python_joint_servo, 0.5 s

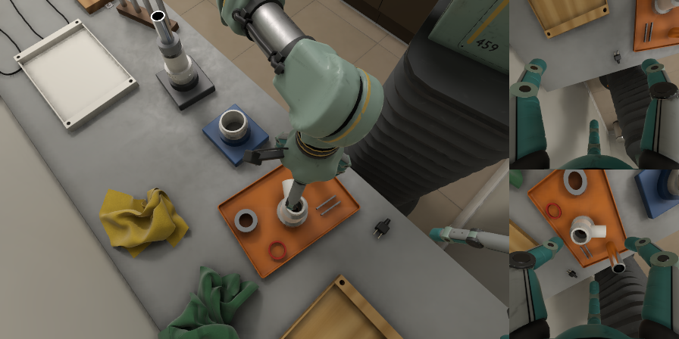R joints 100 40 -92 105 -118 113 16, 482 -186 1034, -1 0 -100, -98 -22 0, 100, tips 0 -58 147, 50 29 147, -50 29 147. L joints 110 27 -90 98 -111 118 -58, 477 105 1120, 0 0 -100, 0 -100 0, 142, tips 0 82 147, 71 -41 147, -71 -41 147. Torso joints 380. Base. Camera 657 -151 1511, -26 -22 -94, -59 81 -3
right.servo_j([1.747, 0.691, -1.599, 1.836, -2.064, 1.973, 0.275])
right.gripper.move(0.100)
right.move_thumb(0.000, -0.058, 0.147)
right.move_index(0.050, 0.029, 0.147)
right.move_middle(-0.050, 0.029, 0.147)
left.servo_j([1.921, 0.479, -1.578, 1.715, -1.941, 2.066, -1.015])
left.gripper.move(0.142)
left.move_thumb(0.000, 0.082, 0.147)
left.move_index(0.071, -0.041, 0.147)
left.move_middle(-0.071, -0.041, 0.147)
torso.move(0.380)
base.move(0.000, 0.000, 0.000)

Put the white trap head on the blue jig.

right.servo_j([1.740, 0.620, -1.663, 1.738, -2.043, 1.883, -0.131])
right.move_index(0.051, 0.029, 0.147)
